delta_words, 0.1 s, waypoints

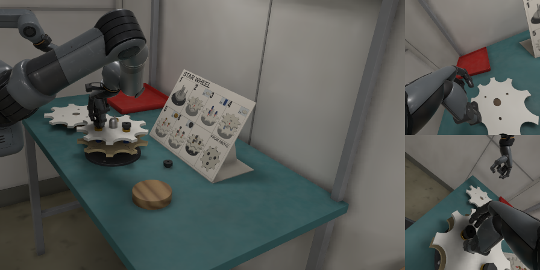R -309 537 1248, 0 100 -1, -59 1 81, 42, tips 16 17 123, 26 76 124, 6 76 124, -13 40 67. L -515 475 1532, 12 99 -7, -53 1 -85, 21, tips 17 -21 107, 26 -72 109, 6 -44 75, -13 -40 67. Base. Camera 1539, 4 41 91, 100 -9 0

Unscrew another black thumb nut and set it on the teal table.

R down 3 near 1 cw 8 close 22t500512500i499489500m500489500r500500500 L left 1 near 1 tipaway 0 close 1t500499500i500500500m500500499r500500500 B500500500
